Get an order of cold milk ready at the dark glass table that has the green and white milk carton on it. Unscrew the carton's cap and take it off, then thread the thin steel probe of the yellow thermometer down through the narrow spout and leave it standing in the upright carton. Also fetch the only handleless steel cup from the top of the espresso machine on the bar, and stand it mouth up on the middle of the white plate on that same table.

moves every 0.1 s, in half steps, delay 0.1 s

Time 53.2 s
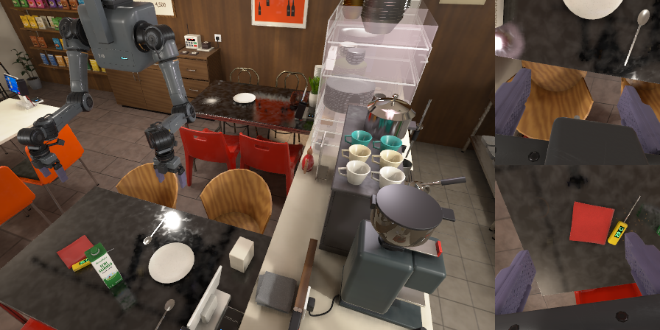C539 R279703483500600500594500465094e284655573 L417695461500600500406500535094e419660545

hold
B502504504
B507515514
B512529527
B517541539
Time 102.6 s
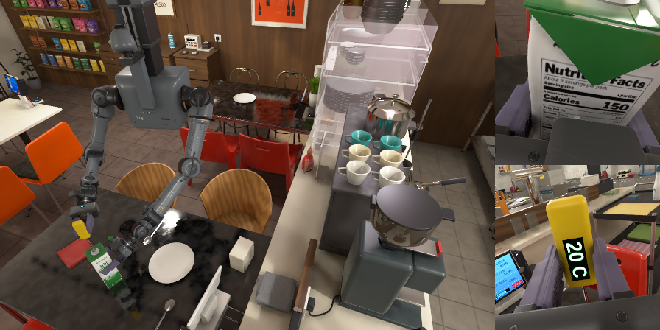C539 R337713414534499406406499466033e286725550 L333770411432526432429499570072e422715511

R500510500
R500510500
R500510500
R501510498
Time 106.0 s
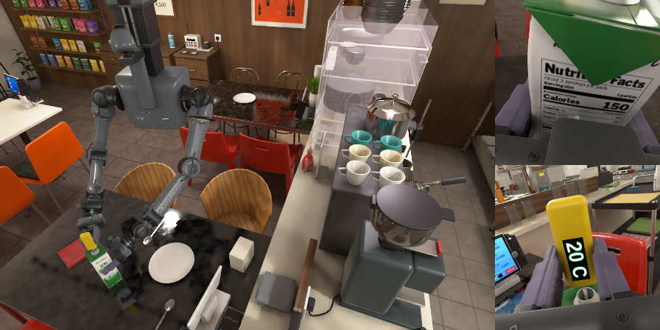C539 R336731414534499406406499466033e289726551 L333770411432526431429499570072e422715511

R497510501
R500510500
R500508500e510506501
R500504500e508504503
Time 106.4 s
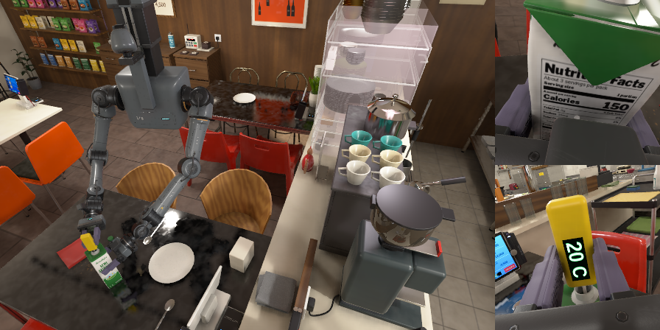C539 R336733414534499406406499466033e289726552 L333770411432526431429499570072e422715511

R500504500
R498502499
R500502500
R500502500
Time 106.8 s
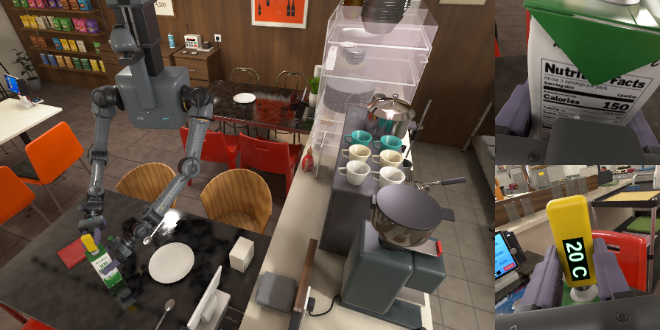C539 R336734414534499406406499466033e290727552 L333770411432526431429499570072e423715511

R500504500
hold
R501502498
R501504498
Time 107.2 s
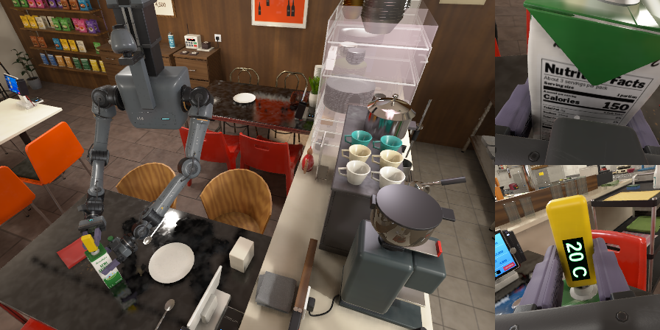C539 R336735414534499406406499466033e290727552 L333770411432526431429499570072e423715511

R500504500
R499506502
R500500500
hold
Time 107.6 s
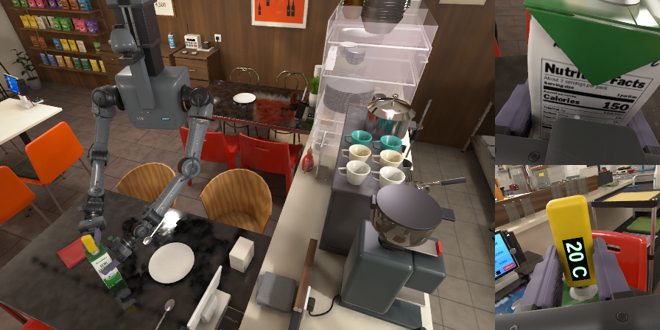C539 R336735414534498406406500466033e290727552 L333770411432526431429499570072e423715511

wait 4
L500500500500500500522
R499500502
hold
hold
hold
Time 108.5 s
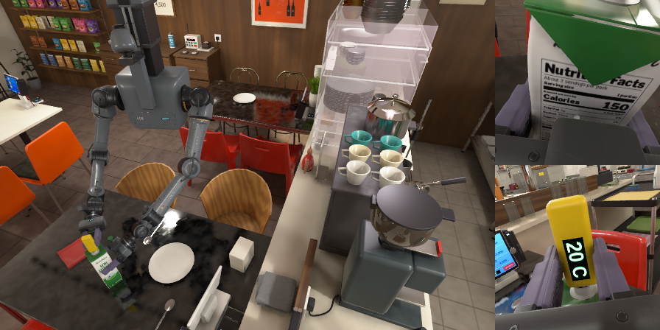C539 R336735414534499406406499466033e290727552 L333770411432526431429499570074e423715511

hold
R500500500500500500514
R500500500500500500506
hold
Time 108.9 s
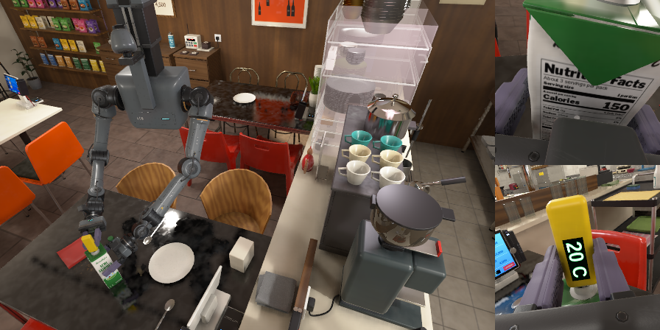C539 R336735414534499406406499466033e290727552 L333770411432526431429499570094e423715511

hold
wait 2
R500500500500500500531
hold
hold
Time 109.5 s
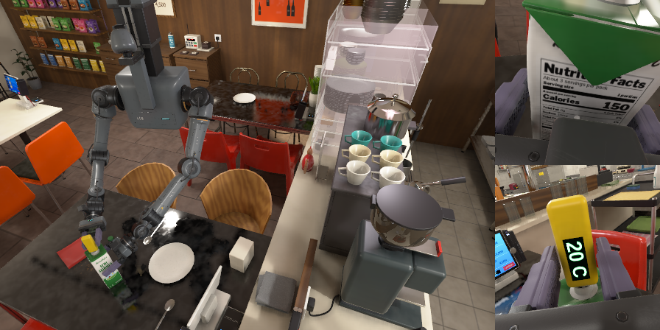C539 R336735414534499406406499466039e290727552 L333770411432526431429499570094e423715511

hold
hold
hold
hold
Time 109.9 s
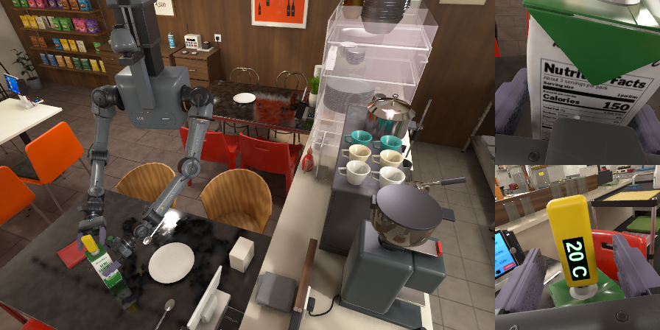C539 R336735414534499406406499466070e290727552 L333770411432526431429499570094e423715511

hold
E504498
E521488
E551471
E585452
E614436
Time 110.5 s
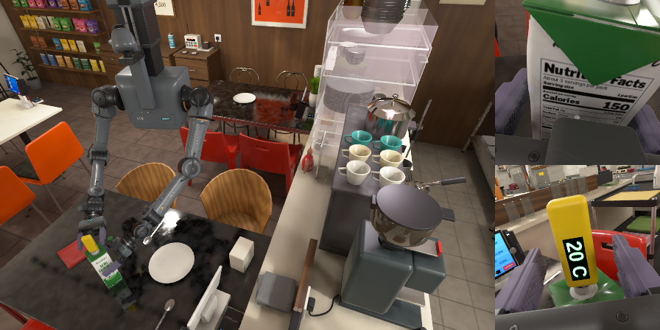C539 R336735414534499406406499466070e290727552 L333770411432526431429499570094e423715511

E632426
E636424
E626429
E604441
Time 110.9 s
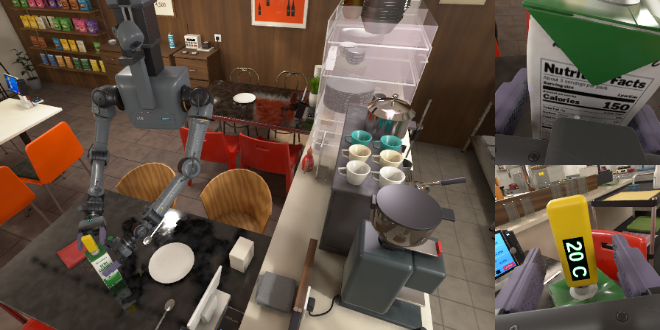C539 R336735414534499406406499466070e290727552 L333770411432526431429499570094e423715511

E571460
hold
hold
hold
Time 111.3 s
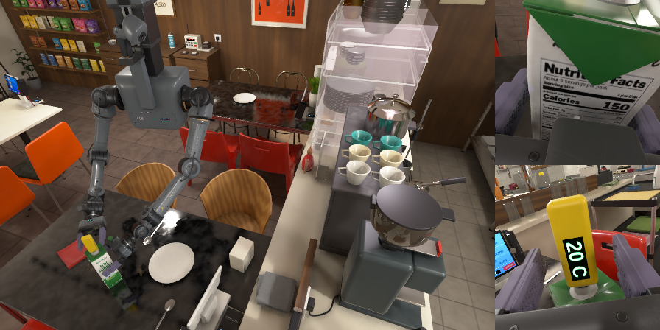C539 R336735414534499406406499466070e290727552 L333770411432526431429499570094e423715511

hold
hold
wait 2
R498500509 L510496510
R494500520 L521492522
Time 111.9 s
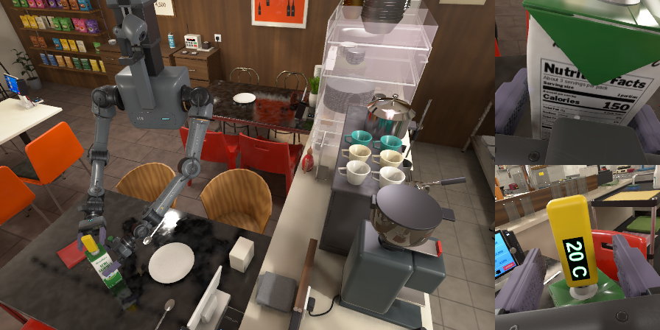C539 R336735414534499406406499466070e290727552 L333770411432526431429499570094e423715511

R489502533 L537490537
R485502542 L550484548
R482500547 L562478558
R484498549502500498500 L569472558
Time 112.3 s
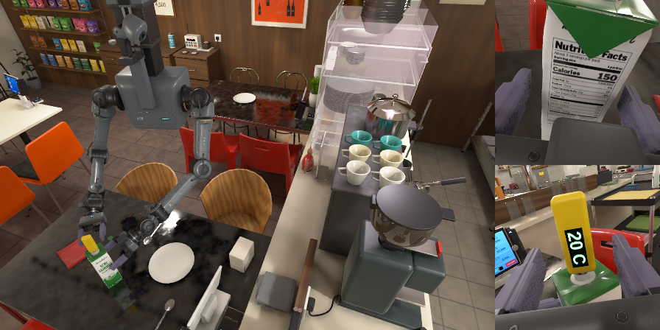C539 R334735421534499406406499466070e287727558 L340767419432526431429499570094e437722517

R489498541506496492500 L575466542502492502500
R495500530511492487503 L581460525506482501500
R497500523515492486500 L587456511506478501500e570500537
R498498519515492486504 L592454506508476500500e567494532
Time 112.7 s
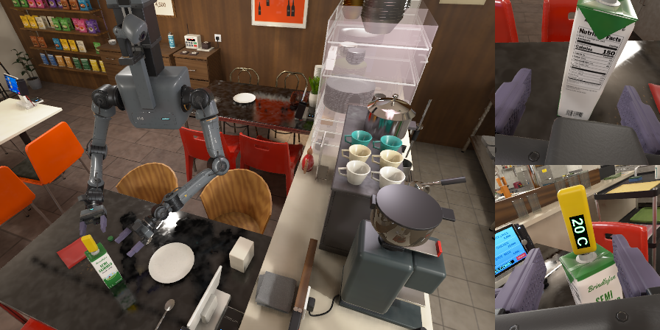C539 R331735431537503407407508463070e280726567 L359759429438528427423497564094e461725530

R502498520513490485500 L595454503509476502500
R500500518513490485500 L591454502509476502500
R498498519515492484500 L591454502508476500500
R500498518515492486500 L591452504508476500500
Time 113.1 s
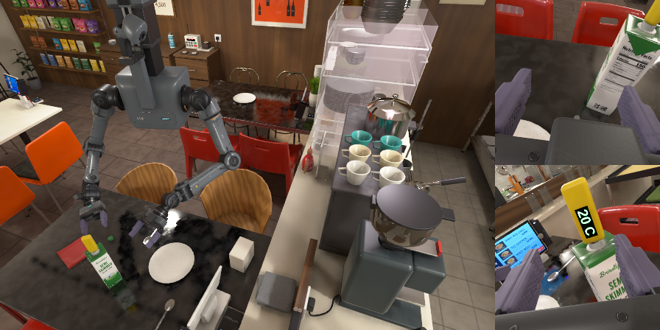C539 R331734435543508410411521459074e277724569 L378750430450533420414493550094e471724535

R502498520515490486500 L591454504508474500500
R501500520515490484503 L591456504508474500500e548480520
R499498521513492485500 L591458504508476500500
R501498520513492487505e490494509 L595462503506478501500
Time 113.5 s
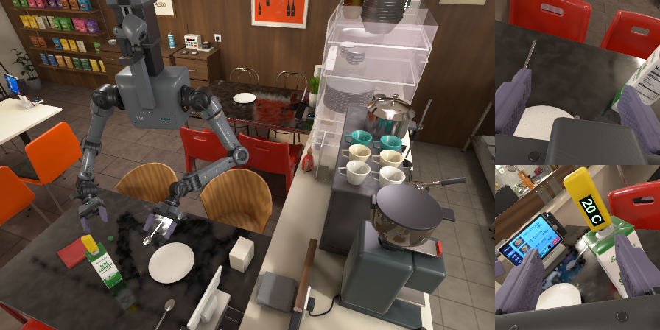C539 R331734440551513415418538456074e272722571 L400738432468539414405490531094e485719542

R502498520515490486500 L597466504506478501500
R502498520515490484506 L597468504508478500500
R500496518513492485500 L599468504508480500500
R500496518515492486500 L599470504506480501500
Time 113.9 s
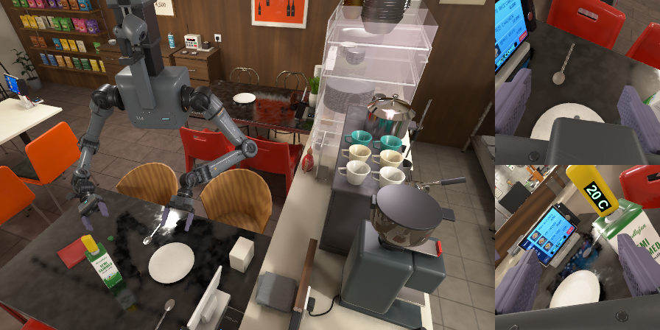C539 R331734444559516421426552456080e269720572 L422730433482544412402489514094e496711547

R501496520515490486500 L597470504506480501500e549456518
R498496519513490487500 L597468504508478500500e546454514
R500498518513492487503 L599468504508478500500e538456516
R502498520515492484500 L599470504508480500500
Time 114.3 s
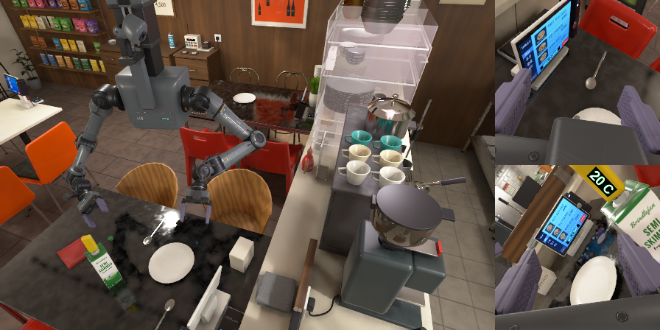C539 R331733448565518426434562458080e267718573 L442724434494548412401488500094e504704550

R501498522515490484500 L598470506508480500500
R499498521515490486500 L598470506508478500500
R498496519515492486500 L598470506508478500500e518476506
R501496520513492485500 L598470508508480500500e516474500
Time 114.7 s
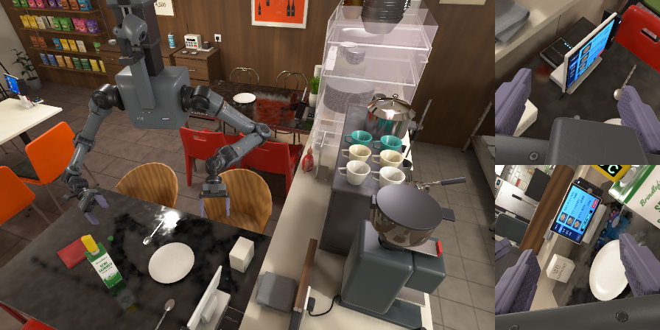C539 R331732453572518433445574462083e264716573 L464717436508553416402488483094e510697554

R501496520513490485503 L599470510508480500500e512476497
R501496520515490484500 L597470511508478500500
R498494519515492486500 L594472516508478500500
R501496520513492487505 L594474526508480500500
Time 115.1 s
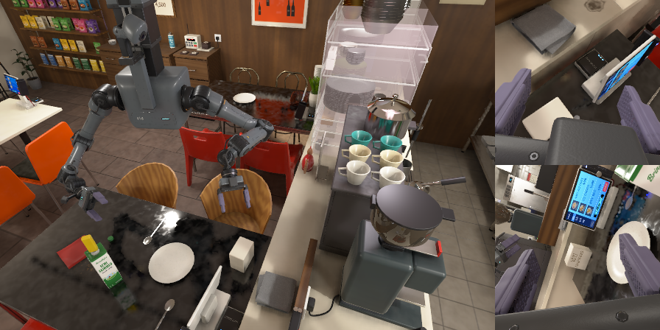C539 R331731458579516440458585468086e262715574 L488709438522558422407489466094e514690555

R501496520513490485500 L592478536508480500500
R501496520515490484500 L592480543508480500496e511480520
R498496519515492486500 L590480545508480500500e521462528
R501498520513492487500 L589480547508480500494e526446533
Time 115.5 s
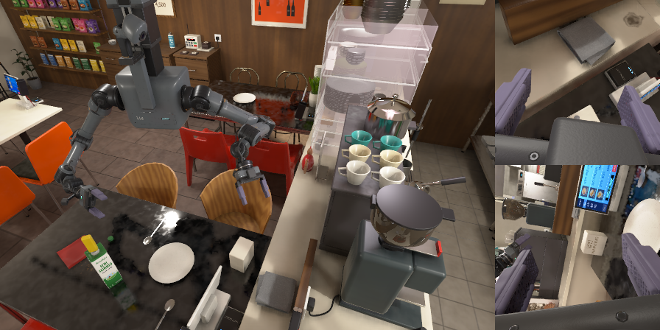C539 R331730462584513447469592474088e261714574 L506704445532562428412491453094e516687558

R501496522513490485500 L589482547508482500500e522446534
R501494520515490484503 L589480547508482500500e518452533
R500494518515490486500 L589480547508480500500e513458528
R501494520513492487505 L588478544508480498497e513460528
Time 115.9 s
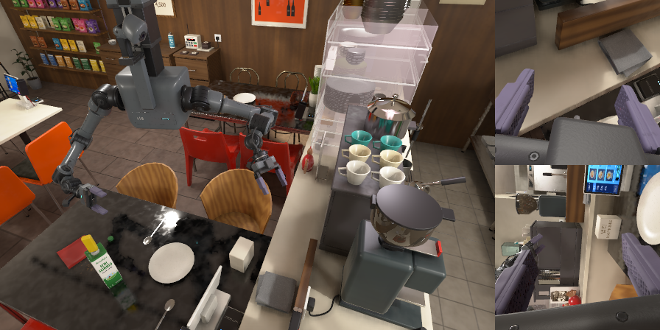C539 R331730467588509454481597483088e261713574 L526700456541566437420494441088e520677566

R499496521513492485500 L588478546506480499500e508464527
R499496521515490484500 L587480548506482501500e502480520
R500494518513492487500 L579480541506484501500e500492508
R499494515512494489500 L570484535506484501500e502492502
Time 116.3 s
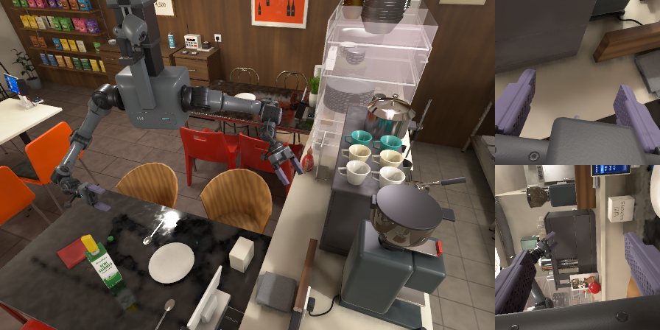C539 R331728472592503461494600495093e260713574 L548694468550569448430497429085e522670572

R501498512508494492500 L552488529504488499500
R499498506505496495500 L533492519504492499497
R498498502 L516496509502494500497
hold
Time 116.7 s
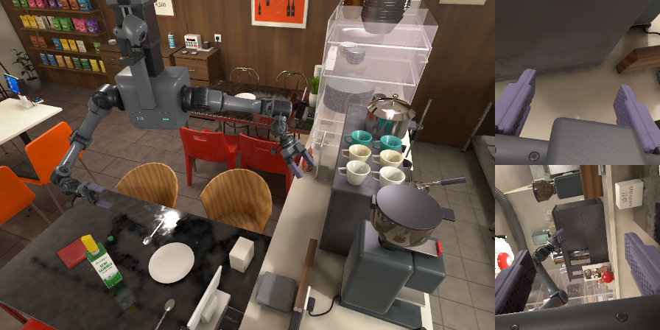C539 R331728474594500465500600500093e260713574 L558692473554571454436500424085e522669572

L500500500500500500497
hold
hold
hold
hold
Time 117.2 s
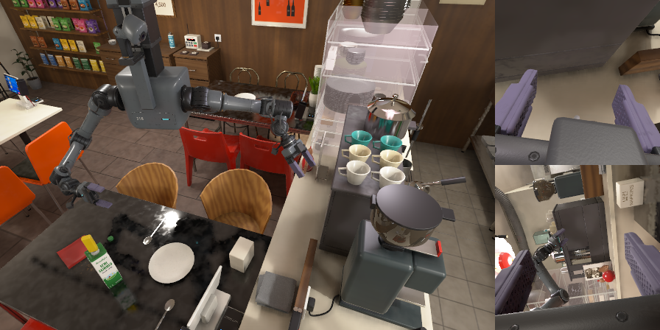C539 R331728474594500465500600500093e260713574 L558692473554571455436500423082e522669572

hold
R500494500e504496499 L500494500e500490502
R500484500e504484499 L500484500e500480502
R502472500e502472498 L500472500e500470502
R500462500e500464498 L500464500e500464500
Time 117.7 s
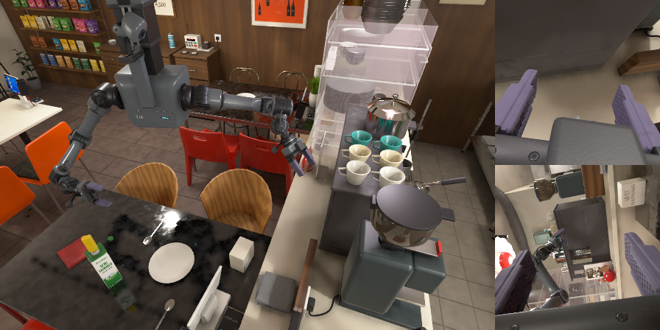C539 R331724474594500465500600500093e261710574 L558688473554571455436500423082e522665572

R500454500e498460500 L500454500e502458498
R500452500e498460500 L500452500e502456498
R500456500e500460500 L500456500e500458498
R500458500e500458500 L500458500e500458500
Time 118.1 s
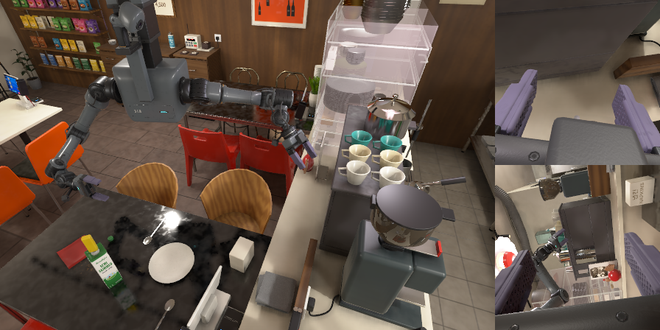C539 R331715474594500465500600500093e260703574 L558679473554571455436500423082e522658572

R500458500e500458498 L500458500e500458500
R500458500e500458498 L500458500e500460500
R500458500e500458498 L500458500e500460500
R500458500e500458500 L500460500e500460500
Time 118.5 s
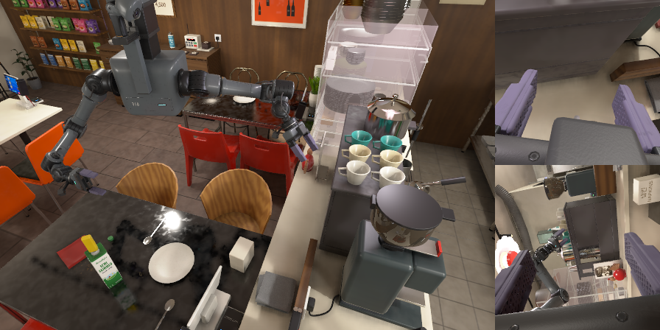C539 R331705474594500465500600500093e260694574 L558670473554571455436500423082e522648572

R500460500e500458500 L500460500e500460500
R500458500e500458500 L500456500e500456500
R500458500e500458498 L500458500e500458500
R500458500e500458498 L500458500e500460500
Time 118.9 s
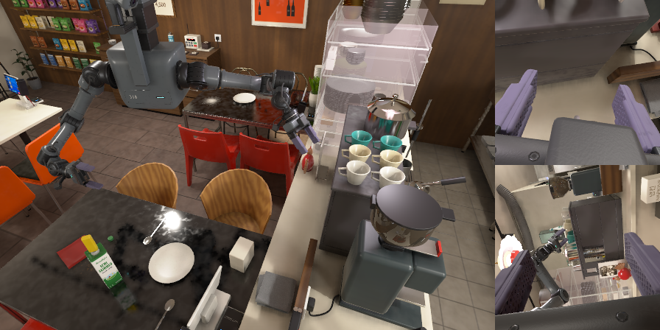C539 R331696474594500465500600500093e261684574 L558660473554571455436500423082e522639572

R500458500e500458500 L500458500e500458500
R500458500e500458500 L500458500e500458500
R500458500e500458500 L500458500e500460500
R500464500e500458498 L500464500e498462502
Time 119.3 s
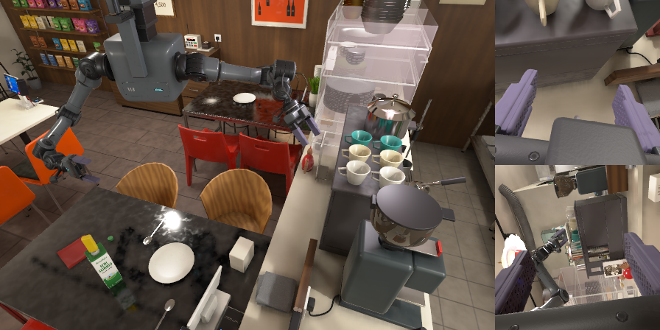C539 R331686474594500465500600500093e261675574 L558651473554571455436500423082e522629572

R500474500e502464498 L500474500e499466504
R500486500e502478498 L500486500e499480504
hold
hold
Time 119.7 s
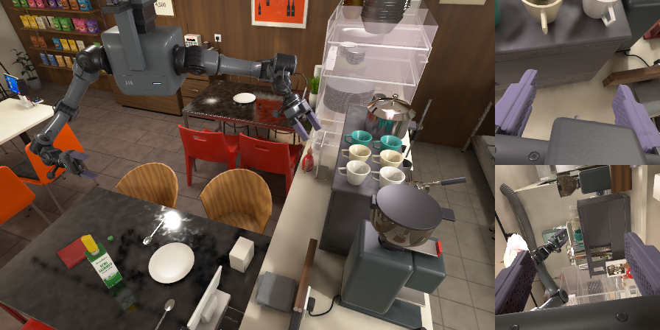C539 R331682474594500465500600500093e261667574 L558646473554571455436500423082e522622572

hold
hold
L500498500
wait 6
L502498498500500498500
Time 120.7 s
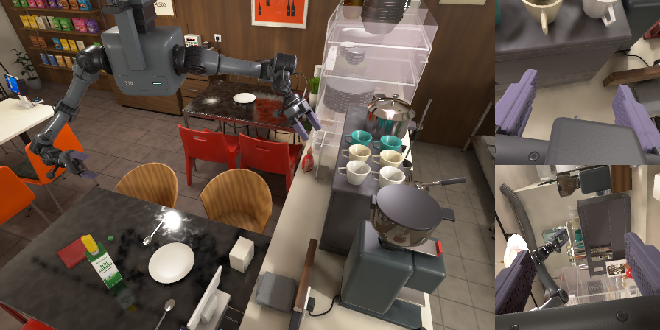C539 R331681474594500465500600500093e261667574 L558646473554571455436500423082e522622572

L505494495499502496500
L507490494497502497500
L510484491495502495500e498512498
L513480487494504493500e497516497
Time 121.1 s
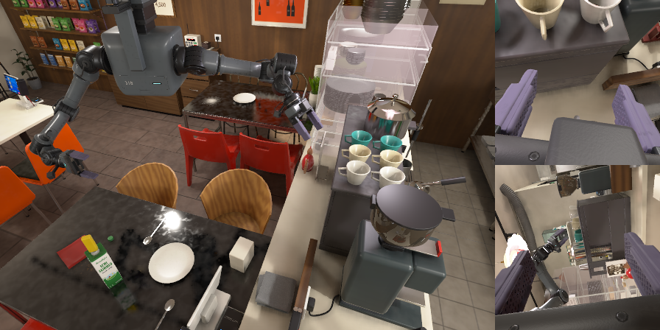C539 R331681474594500465500600500093e261667574 L560644472556569453436500424082e522623572

R498498500 L517476486493504489500e495516497
L521472483493504487500e496516499
R500500500 L523470483493504487500e495518497
L525464484493502485500e494522493
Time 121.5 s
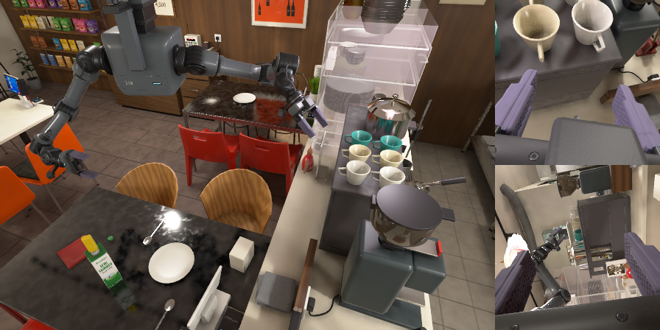C539 R331681474594500465500600500093e261667574 L564639469559562448433502426082e521626571

L529460485492500483500e494526493
L532458489492500481500e492526492
L535454490492500481500e490532490
L537454492494498481500e488534484
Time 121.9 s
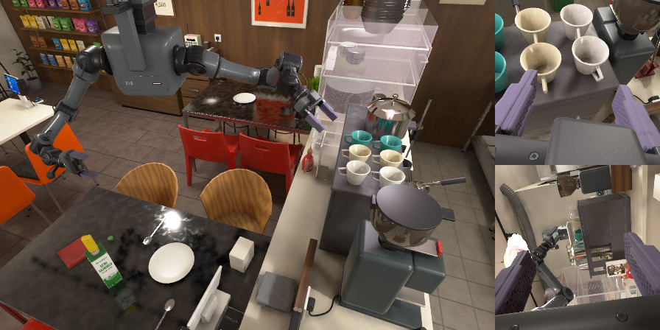C539 R331681474594500465500600500093e261667574 L572628465567549444433507426082e519633569

L538456497496494482500e489530480
L539456501496492482500e486532476
L538458506498492484500e484536473
L537464510501490485500e483536469
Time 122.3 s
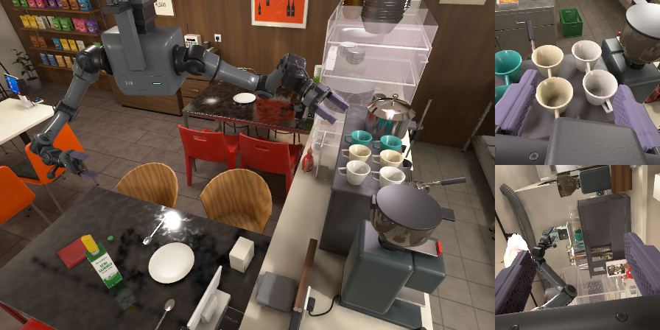C539 R331681474594500465500600500093e261667574 L580618465575539447439514422082e517640563

L538468512504488489500e484532465
L534474513506488492500e482530459
L530482514507488496500e480530455
L523490513510488500500e479524453
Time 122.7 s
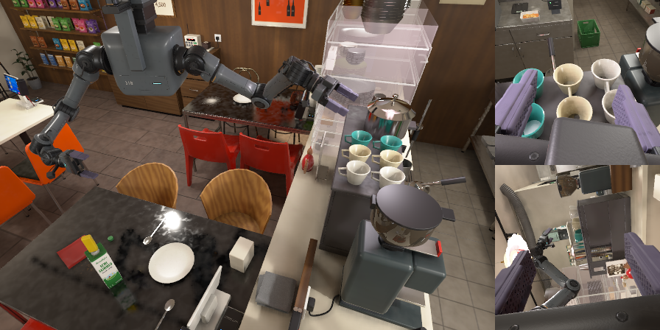C539 R331681474594500465500600500093e261667574 L588613468582537456447520418082e512647553

L517494511511492504500e480518449
L509502504512496508500e477516444
L500506492513502511500e474514438
L489508478509508512500e470510433
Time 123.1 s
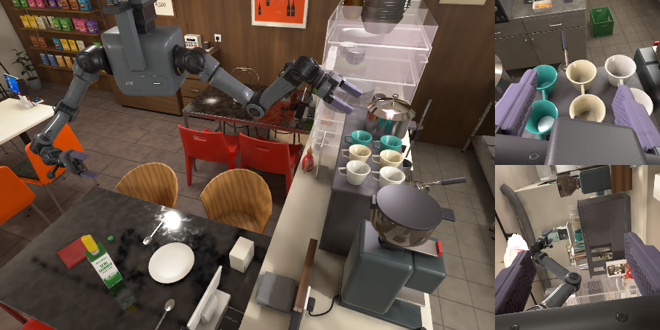C539 R331681474594500465500600500093e261667574 L590613469581544462448524418082e509650544

L477506464505516511500e464510432
L468502448498522509500e457508428
L459490429491526504500e449504421
L453480418484528500500e440502415
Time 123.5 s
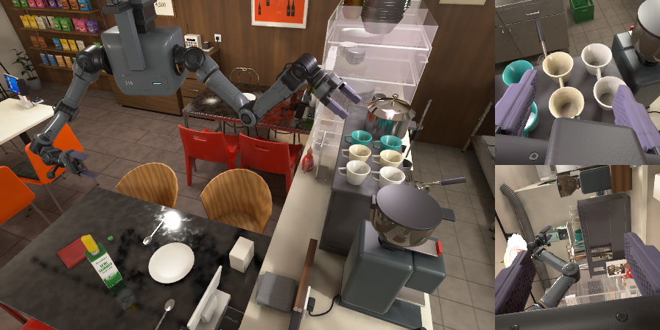C539 R331681474594500465500600500093e261667574 L583613457570550449433519428082e497652523

L452470415478528495500e429496414
L460472423477526491500e424492417
L475486442481518488500e424490429
L487504460485508489500e429492442
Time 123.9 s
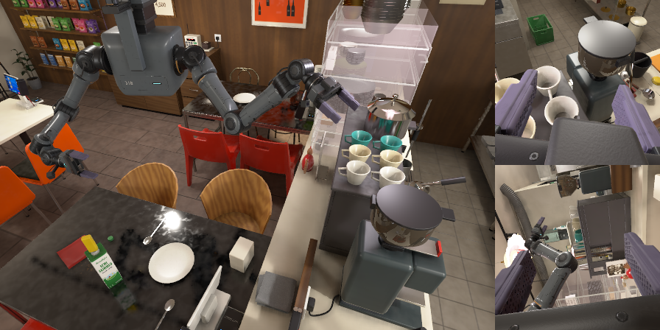C539 R331681474594500465500600500093e261667574 L575608442561538431422513439082e485651509

L494522473492502494500e436490453
L496538484499498496500e442488460
L500546492503494497500e445486465
L500554498508492498500e453484472
